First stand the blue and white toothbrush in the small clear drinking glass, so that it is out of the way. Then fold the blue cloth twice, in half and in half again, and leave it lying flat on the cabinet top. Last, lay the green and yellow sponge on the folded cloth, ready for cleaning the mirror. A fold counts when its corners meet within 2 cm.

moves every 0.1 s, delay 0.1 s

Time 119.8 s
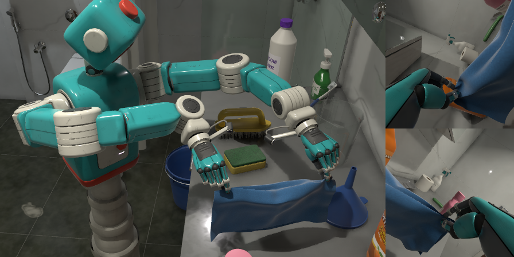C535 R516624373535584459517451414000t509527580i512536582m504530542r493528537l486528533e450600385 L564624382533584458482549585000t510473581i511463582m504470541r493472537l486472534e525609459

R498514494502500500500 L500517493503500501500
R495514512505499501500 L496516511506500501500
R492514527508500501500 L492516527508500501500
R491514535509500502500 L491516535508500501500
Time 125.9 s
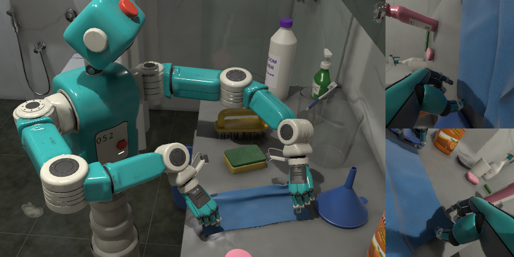C535 R510659387516598513564500423018t510511582i510550583m505529549r493527542l486526539e444620374 L561659398534594490528500596018t510488582i510450583m504471549r494474544l486474540e527619461

R498510500 L497509501e499502497
R498510501 L497508501500500499500
R499506501 L497506502
hold
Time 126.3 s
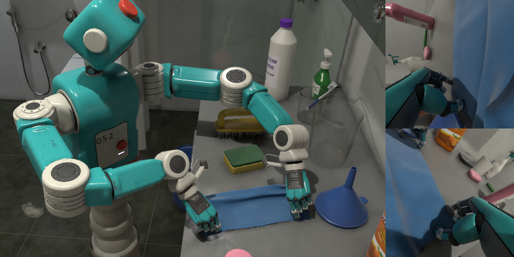C535 R510662387516598514564500423018t510512582i510550583m505529549r493527542l486526539e444623374 L561662398536593490527500596018t509489582i510450583m504471549r494474544l486474540e527620462

L499502501t502500500
Rt500500501 Lt503500500
R499502501t500504500i500496500r500499501
Rt501509499i501491499m500500499r500499500l500500499 Lt503497500i501504500
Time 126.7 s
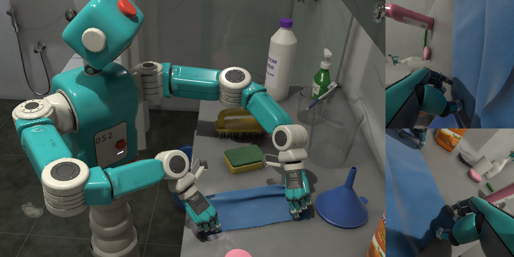C535 R510662387516598514564500423018t510512582i510550582m505529549r493527543l486526539e444623375 L561663398536593490527500596018t508488582i510450582m504471549r494474544l486474540e527620462

Rt501515497i501485497m500500498r500500498l500500498 Lt503494500i501505500m500500499r500500499l500500499
Rt501515497i501487497l501500498 Lt502489498i501511498m500500498r500500498l500500498
R499502500t500511497i501490497m500500498 Lt503485497i502515497l501500498
Rt500504499i501497499m500500498r500500498l501500498 Lt503486497i502514497m500500498r500500498
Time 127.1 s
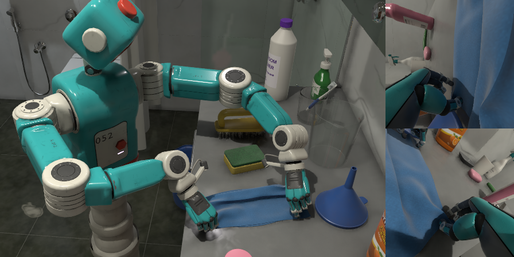C535 R510663387516598514564500423000t511525580i511537580m505529547r493527541l486526537e444623375 L561663398536593490527500596009t508482581i510455582m504472548r494474543l486474538e527620462

Rt499500500i500499500 Li501510497m500500498r500500498l501500498
Rt500505499i501494499m500500498r500500498 Lt502493498i501508498m500500498
Rt500507498i501493498m500500498r500500498l500500499 Lt502493498m500500498r500500498
Ri501493497 Li501508498m500500498l500500498
Rt500508497i501492496m500500498 Lt501493498i501509497m500500498r500500498
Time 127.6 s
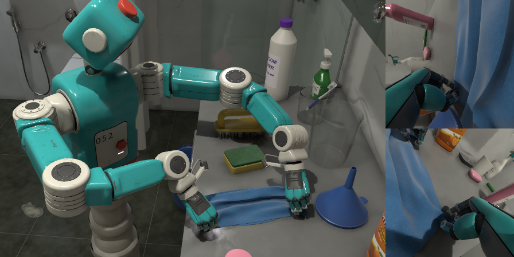C535 R511663387516598514564500423000t512526580i511537581m505529544r494527539l486526535e444623375 L561663398536593490527500596000t510474580i511462581m504471545r494474540l487474536e527620462

Rr500501499l500501499 Lt501492497m500500498
Ri501492497m500500498 Li502509496m500500498l500499499
Rm500501499 Lr500499499
Lm500499499
Rr500501499l500501500
